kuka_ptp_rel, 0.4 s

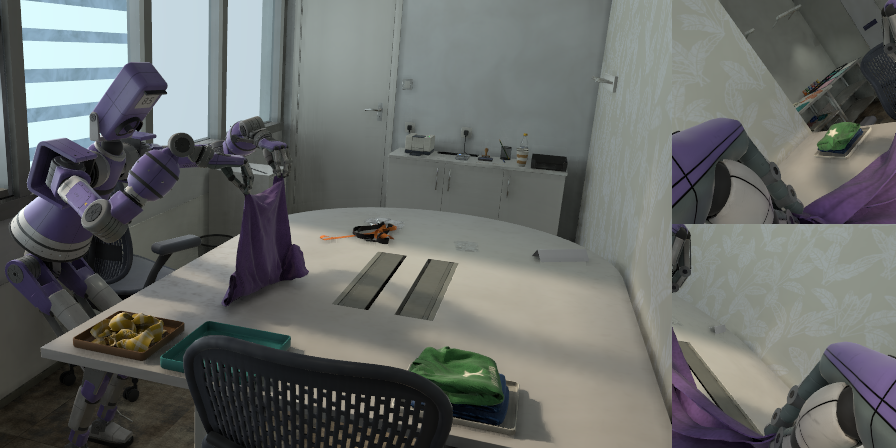R joints 102 36 -30 98 60 -75 10, 644 -132 367, 39 24 -89, 76 47 45, 0, tips 14 43 125, 23 51 126, 4 46 125, -13 47 122. L joints 120 49 -60 97 73 -56 18, 646 131 368, 39 -24 -89, -76 46 -46, 0, tips 13 -39 125, 23 -50 126, 4 -52 126, -13 -47 122. Torso joints 332. Base. Camera 1418 -1885 782, -26 93 -26, 96 29 6

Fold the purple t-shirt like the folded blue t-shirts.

R: PTP_REL {A1 7.94, A2 -5.96, A3 -0.79, A4 -13.98, A5 -2.41, A6 3.53, A7 -4.75}
L: PTP_REL {A1 4.34, A2 -7.84, A3 1.41, A4 -14.26, A5 -0.36, A6 0.88, A7 -5.58}
